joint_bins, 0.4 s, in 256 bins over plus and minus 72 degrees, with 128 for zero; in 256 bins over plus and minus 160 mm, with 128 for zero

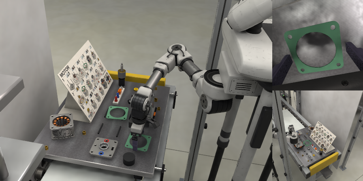R joints 70 96 -103 140 -96 80 -101, 548 -18 22, -1 -5 -100, 16 99 -5, 110. Torso joints 684. Base. Camera 483 979 965, 7 -83 -56, -99 -11 3

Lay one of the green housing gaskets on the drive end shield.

130 127 126 128 125 126 126 254 128 128 128 128
